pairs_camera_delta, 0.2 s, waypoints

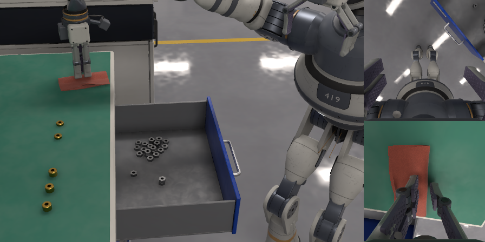R -275 -143 1307, -3 81 59, -31 -57 77, 19. L 275 -163 984, -3 81 59, -79 -38 49, 120. Camera 902, 2 -81 -59

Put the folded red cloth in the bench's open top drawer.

R: position x=+1 y=+8 z=+6 rotation rx=+0.2 ry=+0.6 rz=+0.3 | L: position x=+0 y=+0 z=+0
